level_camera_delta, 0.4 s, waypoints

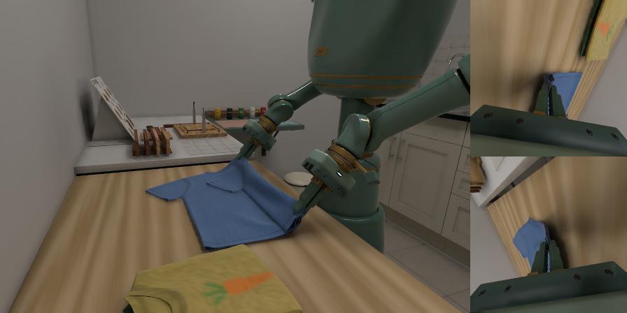R 25 287 947, -61 77 -20, 73 64 25, 6. L 147 289 584, -61 76 -21, -72 -65 -25, 4. Base. Camera 347, 0 29 96, 100 -2 0

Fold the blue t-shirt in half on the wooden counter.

R529523510500500500501 L528523508500500500496
